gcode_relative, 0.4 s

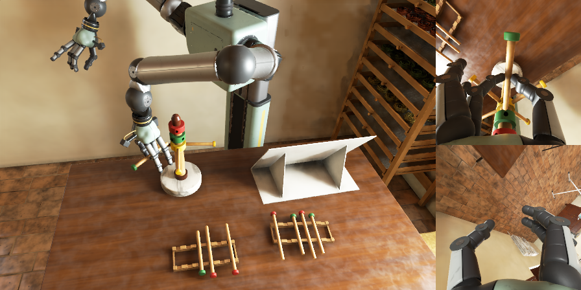R 537 -295 403, 50 0 -87, 82 31 47, 48, tips 0 -34 145, 23 32 146, 0 31 147, -23 102 129. L 517 172 265, 0 1 -100, 21 -98 -1, 6, tips 0 12 145, 23 -78 145, 0 -12 147, -23 -78 145. Base. Camera 833 913 1036, -47 -56 -68, -78 63 2

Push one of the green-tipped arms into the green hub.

T1 G91 G1 X0.0 Y0.0 Z0.0 A0.0 B0.0 C0.0 S47.7
T2 G91 G1 X-4.9 Y-4.6 Z-0.8 A0.0 B0.1 C-0.5 S0.0
